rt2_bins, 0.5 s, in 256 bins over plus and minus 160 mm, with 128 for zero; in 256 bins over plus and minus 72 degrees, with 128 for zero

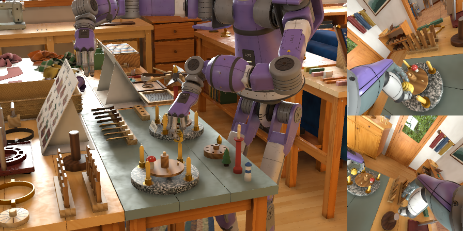R 598 -255 327, 0 0 -100, 71 70 0, 27, tips 15 26 125, 23 68 125, 6 68 125, -10 40 66. L 479 24 136, -1 0 -100, -98 -19 1, 22, tips 15 -27 124, 23 -64 125, 6 -64 125, -10 -42 56. Base. Camera 1581 1000 701, -70 -63 -32, -67 75 -2

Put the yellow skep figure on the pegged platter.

0 128 128 128 128 128 128 183 128 128 128 128 128 128 128 128 128 128 128 128 146 142 91 128 128 144 235 128 128 128 128 128 128 128 128 128 127 127 128 128 128 128
